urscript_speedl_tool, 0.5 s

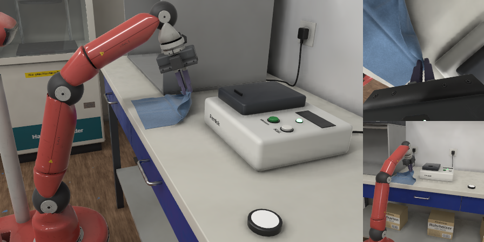R 17 333 998, 30 95 0, 95 -30 -7, 7. Camera 1315, 0 40 92, 100 0 0

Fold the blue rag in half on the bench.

speedl(in_tool([-0.020, 0.055, 0.045, -0.21, -0.02, -0.67]), a=5)
rq_move(244)
